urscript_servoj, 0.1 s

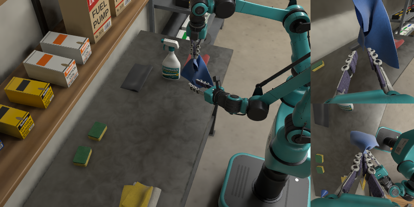R joints -23 24 74 0 90 110, 547 38 392, 0 0 -100, -100 -5 0, 2. L joints 8 0 144 64 45 -71, 521 81 246, 78 -54 -31, -56 -83 0, 32. Torso joints 150. Camera 274 1207 1399, 25 -61 -75, -94 -35 -2
servoj([-0.3974, 0.4201, 1.2953, -0.0013, 1.5716, 1.9202]) # right
rq_move(250) # right
servoj([0.1363, -0.0019, 2.5118, 1.1210, 0.7887, -1.2412]) # left
rq_move(184) # left
set_torso([0.150])

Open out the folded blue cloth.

servoj([-0.3968, 0.4202, 1.2954, -0.0006, 1.5716, 1.9189]) # right
rq_move(255) # right
servoj([0.0728, 0.0603, 2.5478, 1.0798, 0.7129, -1.1857]) # left
